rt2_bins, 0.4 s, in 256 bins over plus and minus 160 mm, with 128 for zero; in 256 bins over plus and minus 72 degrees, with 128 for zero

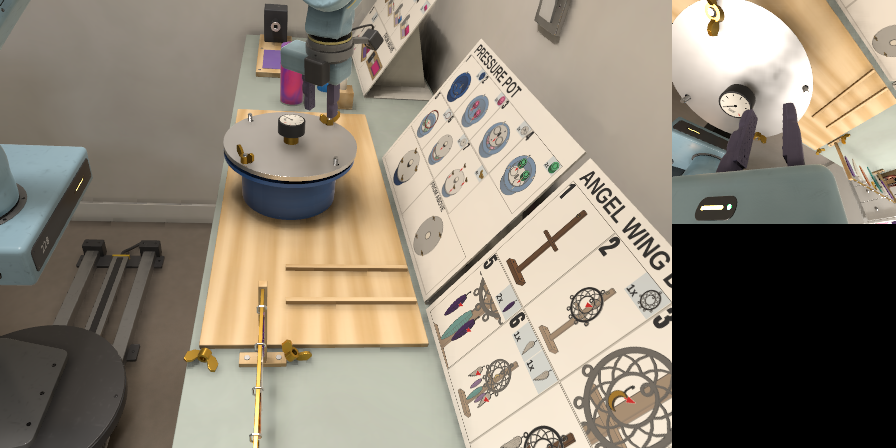R 642 13 202, 7 9 -99, 79 -61 0, 32. Base. Camera 565 -737 549, 11 79 -60, 99 -8 8

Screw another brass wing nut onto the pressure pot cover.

0 123 100 128 132 125 156 143 128 128 128
